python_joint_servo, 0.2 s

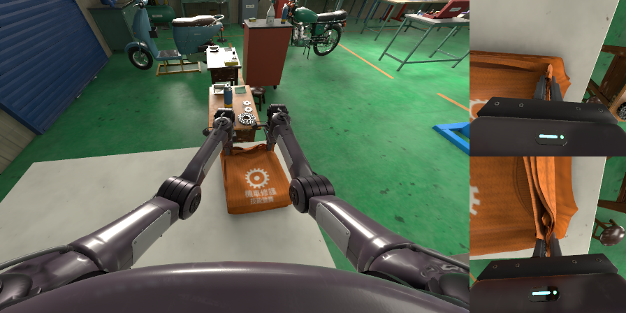R joints 49 -4 -5 44 7 -94 -98, 665 -174 90, -3 0 -100, 99 13 -3, 8. L joints 47 -15 -14 43 16 -93 102, 637 37 89, -3 0 -100, 99 13 -3, 8. Torso joints 788. Base. Head 0 52. Camera 133 -1 693, 62 0 -79, 0 -100 0
right.servo_j([0.847, -0.072, -0.079, 0.765, 0.121, -1.642, -1.715])
right.gripper.move(0.008)
left.servo_j([0.829, -0.262, -0.239, 0.746, 0.271, -1.632, 1.780])
left.gripper.move(0.008)
torso.move(0.788)
base.move(0.000, 0.000, 0.000)
head.move(0.000, 0.901)

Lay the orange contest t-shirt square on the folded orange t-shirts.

right.servo_j([0.848, -0.072, -0.078, 0.762, 0.120, -1.639, -1.716])
right.gripper.move(0.026)
left.servo_j([0.830, -0.262, -0.239, 0.743, 0.270, -1.630, 1.780])
left.gripper.move(0.026)
